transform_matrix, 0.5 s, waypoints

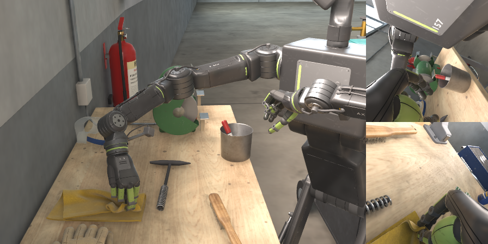R 643 -247 41, 8 -2 -100, 35 94 1, 1, tips 15 34 125, 24 50 126, 7 51 126, -10 43 56, -22 42 51. L 270 -56 218, 11 -56 -82, 70 64 -33, 34, tips 16 -22 125, 24 -71 126, 6 -71 125, -10 -40 66, -22 -39 60. Camera 1171 486 648, -66 -65 -38, -70 71 -2
right matrix: -0.934 0.350 0.077 0.643 0.350 0.937 -0.017 -0.247 -0.078 0.011 -0.997 0.041; gripper: 0.001; thumb: 0.015 0.034 0.125; index: 0.024 0.050 0.126; middle: 0.007 0.051 0.126; ring: -0.010 0.043 0.056; little: -0.022 0.042 0.051
left matrix: -0.707 0.697 0.114 0.270 0.537 0.635 -0.555 -0.056 -0.460 -0.332 -0.824 0.218; gripper: 0.034; thumb: 0.016 -0.022 0.125; index: 0.024 -0.071 0.126; middle: 0.006 -0.071 0.125; ring: -0.010 -0.040 0.066; little: -0.022 -0.039 0.060

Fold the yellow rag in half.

right matrix: -0.950 0.291 0.116 0.645 0.291 0.957 -0.014 -0.221 -0.115 0.021 -0.993 0.025; gripper: 0.000; thumb: 0.017 0.053 0.119; index: 0.021 0.042 0.123; middle: 0.006 0.043 0.122; little: -0.021 0.042 0.051
left matrix: -0.708 0.697 0.114 0.271 0.537 0.635 -0.555 -0.056 -0.460 -0.332 -0.824 0.218; index: 0.024 -0.072 0.126; middle: 0.006 -0.072 0.125; little: -0.021 -0.039 0.060
